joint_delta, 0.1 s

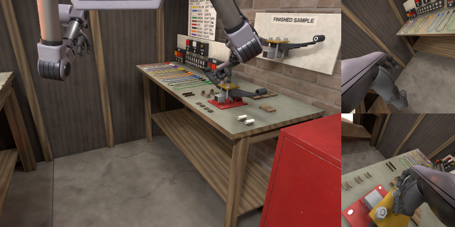R joints 5 36 85 63 -65 -50, 467 -436 977, 0 -1 -100, 76 65 -1, 11, tips 15 28 109, 23 65 110, 5 43 74, -11 40 66, -27 38 59. L joints 1 10 129 8 -92 6, 441 299 1143, 0 0 -100, -100 1 0, 38, tips 15 -10 115, 24 -82 117, 5 -43 74, -11 -40 66, -27 -38 59. Torso joints 758. Base. Camera -770 -140 1353, 91 -1 -41, -1 -100 -1

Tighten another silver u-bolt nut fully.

R555497434554414346499t500500500i500500500m500500499r500500500l500500500 L500501500501500500499t500500500i500500500m500500500r500500500l500500500
